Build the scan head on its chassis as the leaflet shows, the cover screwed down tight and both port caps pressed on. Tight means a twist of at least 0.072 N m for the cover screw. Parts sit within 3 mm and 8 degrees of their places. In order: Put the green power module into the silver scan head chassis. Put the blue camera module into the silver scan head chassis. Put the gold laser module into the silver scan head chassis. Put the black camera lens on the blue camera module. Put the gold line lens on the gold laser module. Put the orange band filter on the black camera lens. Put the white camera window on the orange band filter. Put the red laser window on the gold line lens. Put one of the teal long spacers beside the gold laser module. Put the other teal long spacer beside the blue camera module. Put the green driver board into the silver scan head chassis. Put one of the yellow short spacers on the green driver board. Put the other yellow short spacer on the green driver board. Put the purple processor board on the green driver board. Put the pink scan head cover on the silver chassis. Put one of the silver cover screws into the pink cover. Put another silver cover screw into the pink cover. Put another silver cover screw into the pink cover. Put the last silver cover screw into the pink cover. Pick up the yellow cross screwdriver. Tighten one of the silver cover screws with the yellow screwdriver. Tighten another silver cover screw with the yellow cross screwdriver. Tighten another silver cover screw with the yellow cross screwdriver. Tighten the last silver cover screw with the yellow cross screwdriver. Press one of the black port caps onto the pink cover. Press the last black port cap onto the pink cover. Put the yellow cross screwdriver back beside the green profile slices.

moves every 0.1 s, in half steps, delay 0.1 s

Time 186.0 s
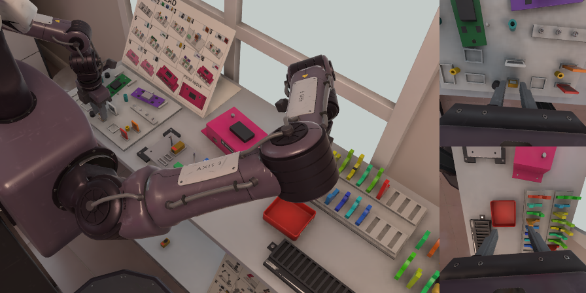C550 R550712407500600500559500581060e525620340 L403754489499600500573500432028e338649483

L499506498
hold
L499498498500500500472
hold
hold
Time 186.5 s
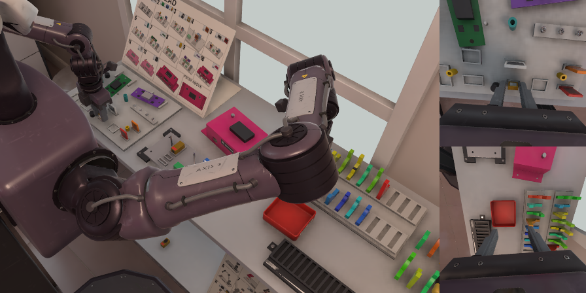C550 R550712407500600500559500581060e525620340 L403756490500600500573500432028e339651483

hold
hold
hold
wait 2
L499486498
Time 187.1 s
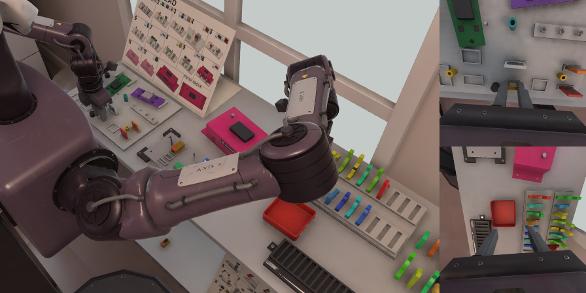C550 R550712407500600500559500581060e525620340 L403756490500600500573500432019e339651483

L501468497
L502448495
L508436489
L530450475
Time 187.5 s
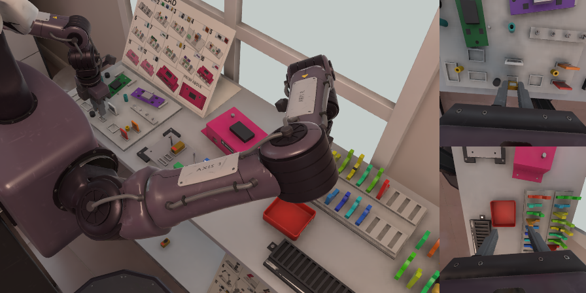C550 R550712408500600500559500581060e525620340 L404747489500600500573500432019e336650482

L557474458
L583486440
L602488427e617482544
L608488422e631484537
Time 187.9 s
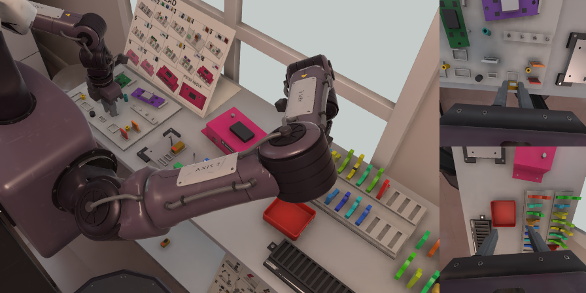C550 R550712408500600500559500581060e525620340 L418742479499600500573501432019e347647487

L606486423e635488523
L605488421e639490510
L605492421e642484494
L599506427e637486481
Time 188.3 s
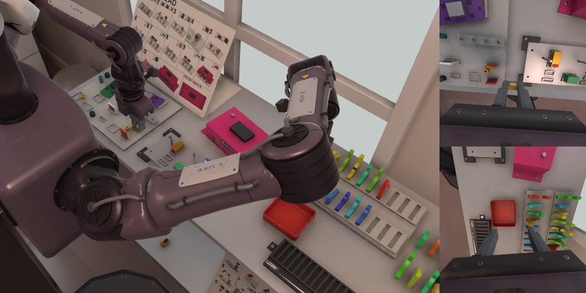C550 R550712407500600500559500581060e525620340 L442739462499600500573501432019e377644492

L590524436e623504471
L565544452501500497500
L537554471
L513542491
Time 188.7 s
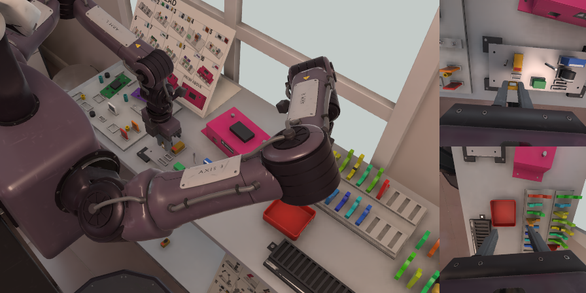C550 R551713407500600500559500581060e525620340 L460746449499600501573501432019e403645487

L499526498
L496510500
hold
hold
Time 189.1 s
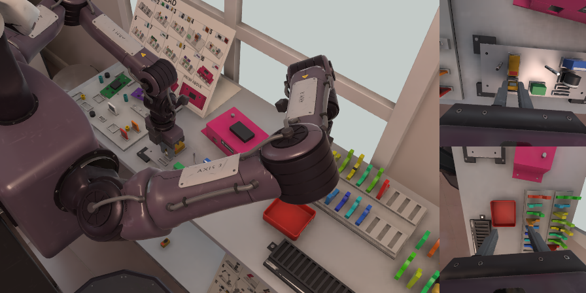C550 R550712407500600500559500581060e525620340 L460751449500600501573500432019e406649486

L498500501
L496502502
L496504500
L496506500
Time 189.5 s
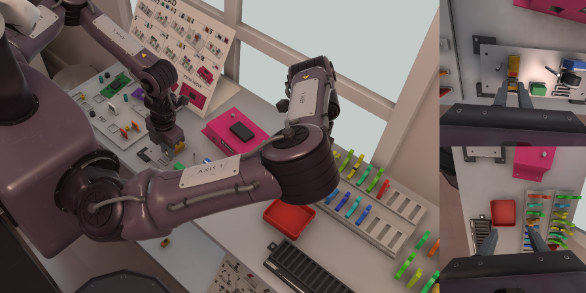C550 R550713407500600500559500581060e525620340 L460752449500600501573501432019e406649486

L496506500
L497508499
L497510499
L498510501
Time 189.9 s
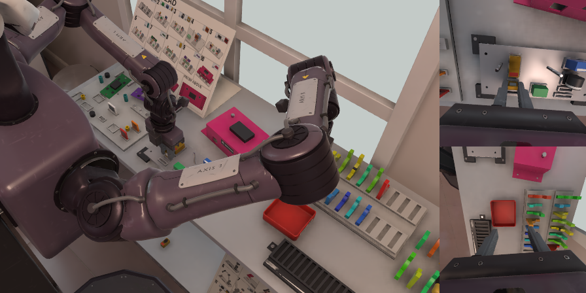C550 R550712407500600500559500581060e525620340 L460754449500600501573500432019e406650486

hold
hold
L498500501500498500510
L498500501500498500507
hold
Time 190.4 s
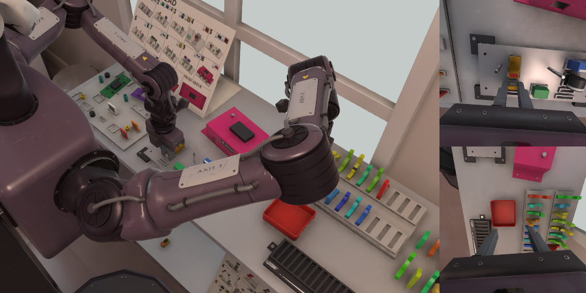C550 R550712407500600500559500581060e525620340 L460755449500600500573501432019e406651486

hold
hold
hold
hold
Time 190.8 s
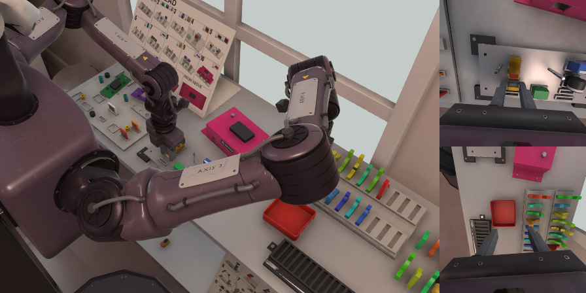C550 R550713407500600500559500581060e525620340 L460755449500600500574501432026e406651486

hold
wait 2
L496500500
hold
L495500498
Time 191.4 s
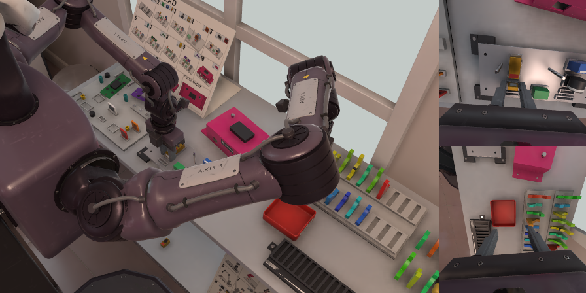C550 R550713407500600500559500581060e525620340 L460755449500600500574501432026e406651486

hold
hold
L498482501
L496464502
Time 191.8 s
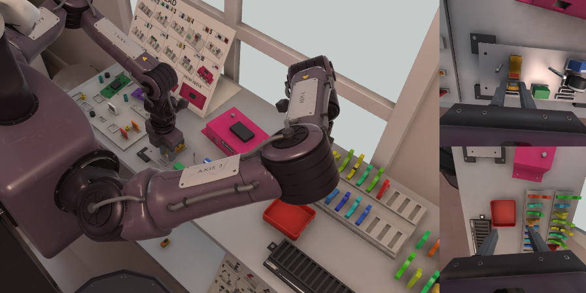C550 R550713407500600500559500581060e525620340 L460755449500600500574501432026e406651486

L494444501
L489432506
L469450528e459466513
L447478553500502500516e433476520
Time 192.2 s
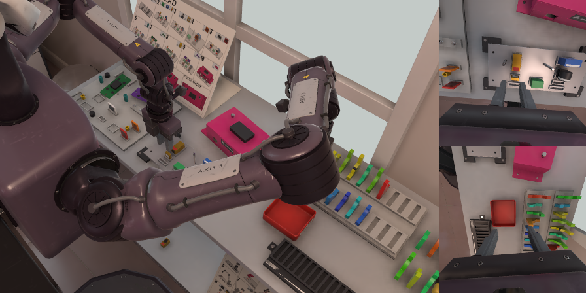C550 R550713407500600500559500581060e525620340 L459742450500600501574500432026e403645487

L423498577
L410508591
L409524592
L419534582
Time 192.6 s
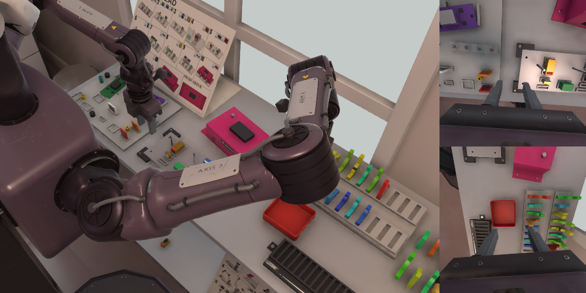C550 R550712407500600500559500581060e525620340 L442743468500600500573500432042e383642492

L445526554
L471508527
L490500507e497494499
L497498499
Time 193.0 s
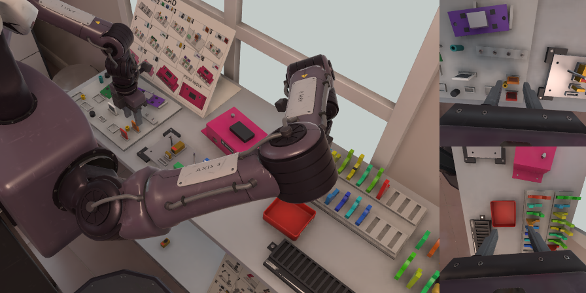C550 R550712408500600500559500581060e525620340 L432747479500600500573500432042e367645492

hold
hold
hold
hold
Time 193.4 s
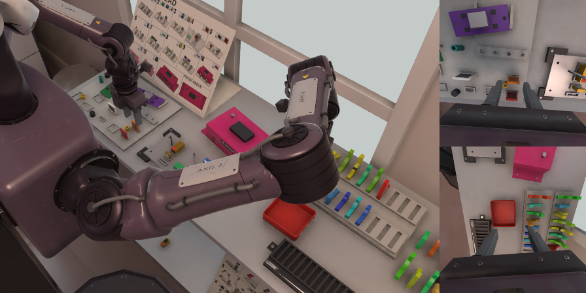C550 R550712407500600500559500581060e525620340 L432747479500600500573500432042e367644492

hold
L502498499
hold
hold
hold
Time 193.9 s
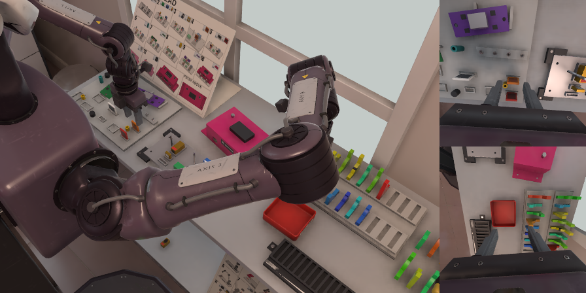C550 R550712407500600500559500581060e525620340 L432747479500600501573501432042e368644492

L496504497
L497510495498500501500
L497522495
L499528498
L497524499
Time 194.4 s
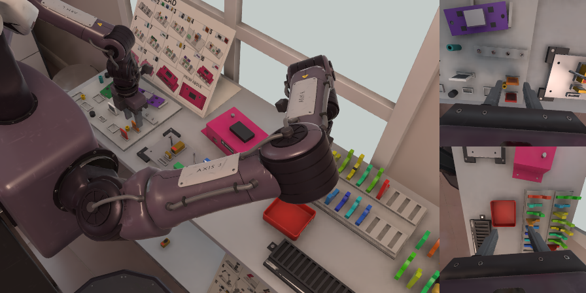C550 R550712407500600500559500581060e525620340 L432750478499600500573500432042e369645492

L497514499
hold
hold
L499498498499500498460
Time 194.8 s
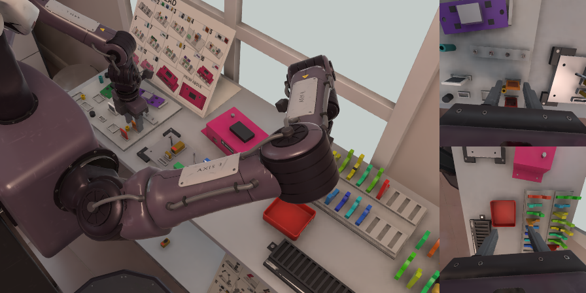C550 R550712407500600500559500581060e525620340 L432753478499600500573500432042e370647492

L499500498499500498460
L497500499500500500460
hold
L499498498
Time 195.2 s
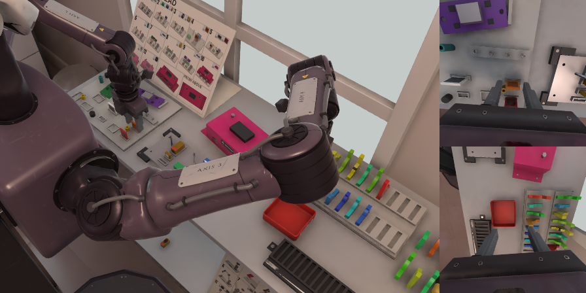C550 R550712407500600500559500581060e525620340 L432754478500600499573500432042e369647492

L499498498500500500468
hold
hold
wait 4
L499486498
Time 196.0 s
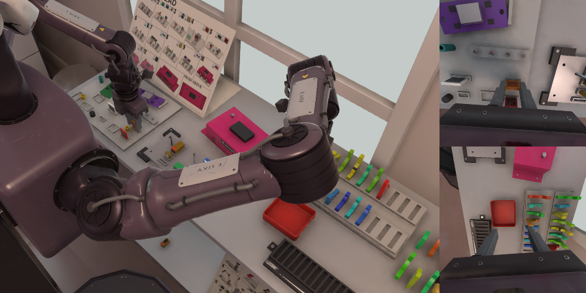C550 R550712407500600500559500581060e525620340 L432753478500600499573500432027e369647492

L499468498
L500444496
L506426490
L523432472
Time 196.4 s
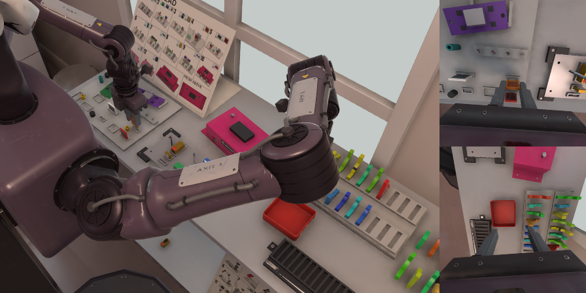C550 R550712407500600500559500581060e525620340 L432747478500600499573500432027e367644492

L546450450e557472501
L569474429e595480499
L585492414e621496492
L591500406e627504482
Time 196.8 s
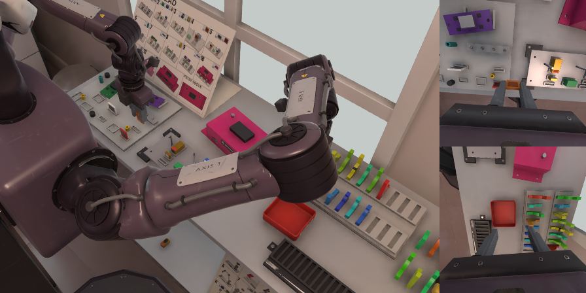C550 R550712407500600500559500581060e525620340 L442736468500600499573500432027e378639491

L589500403e629492465
L587500404e625488454
L586502406502500499500e617496447
L585514409e610516439
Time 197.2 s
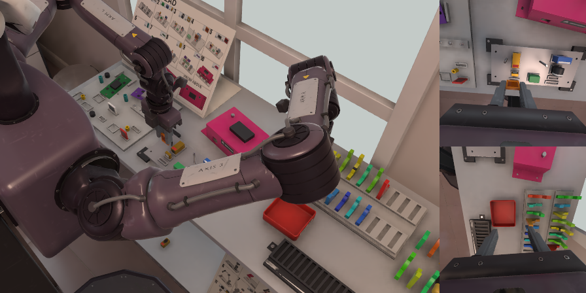C550 R550713407500600500559500581060e525620340 L462736448499600500573501432027e406637485

L580530416e598532437
L559546437e573534445
L536556461
L514544484
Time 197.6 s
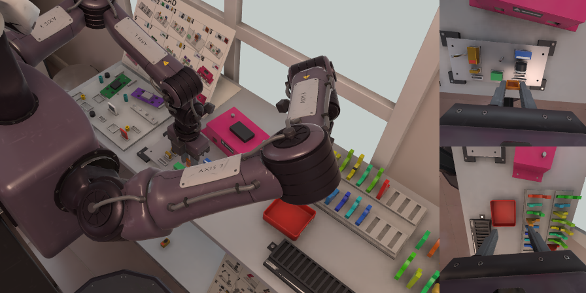C550 R551713407500600501559500581060e525620340 L479743430498600500573501432027e427642471

L501524497
L496510502
hold
hold
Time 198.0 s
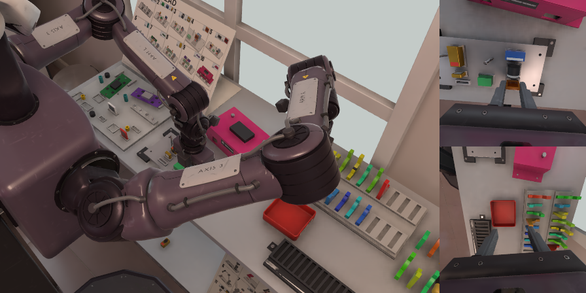C550 R550712407500600500559500581060e525620340 L481749427499600500573501432027e430647468

hold
L496500497
L495502498499500498500
L496504500
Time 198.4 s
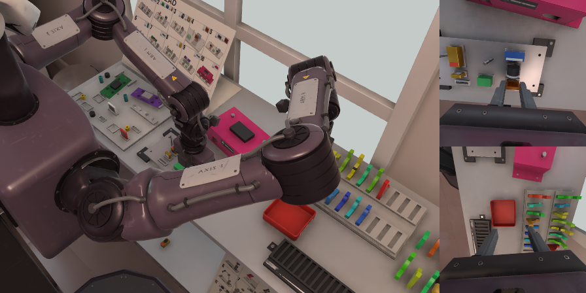C550 R550713407500600500559500581060e525620340 L481749427499600500573501432027e430647468

L496506502
L496508500
L497508499
L497508499
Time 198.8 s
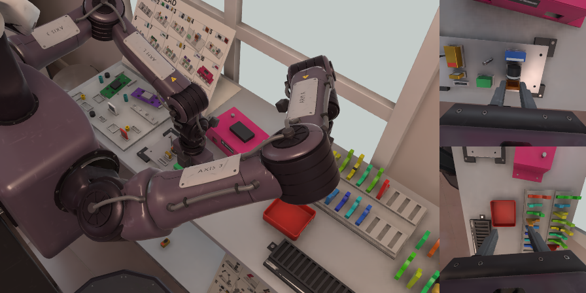C550 R550712407500600500559500581060e525620340 L481751427500600500573500432027e430648469

L497508499
hold
hold
hold
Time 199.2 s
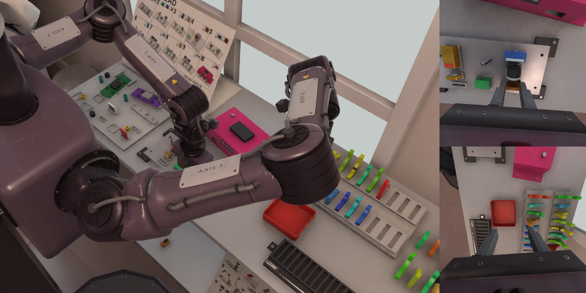C550 R550712407500600500559500581060e525620340 L481753427500600500573500432027e430649468

L497500499500500500510
L497500499500500500507
hold
hold
hold
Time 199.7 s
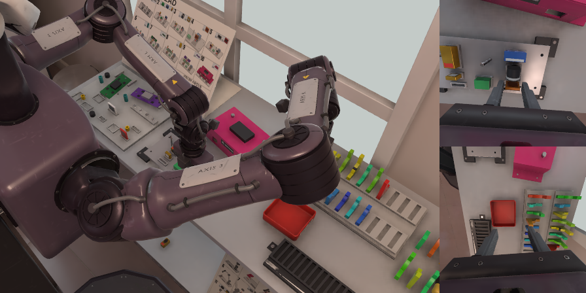C550 R550713407500600500559500581060e525620340 L481753427500600500573500432034e430649468

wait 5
L496500502
hold
L496498500
hold
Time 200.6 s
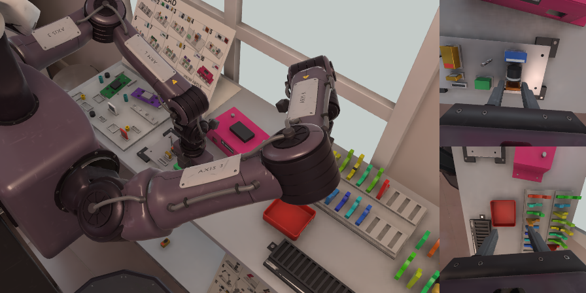C550 R550713407500600500559500581060e525620340 L481753427500600500573500432034e430649468

hold
L497482499
L497464499
L496448502
L493442504500500500516
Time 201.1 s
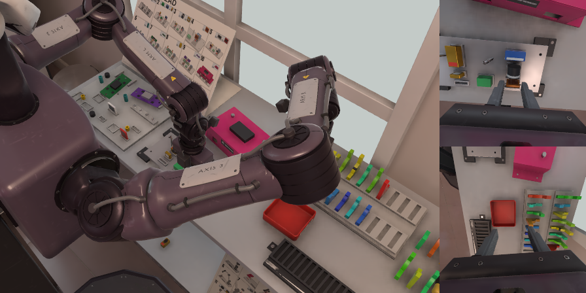C550 R550713407500600500559500581060e525620340 L481749427500600500573500432034e429647469

L478458518
L457484539
L431498566
L411500588e409486562
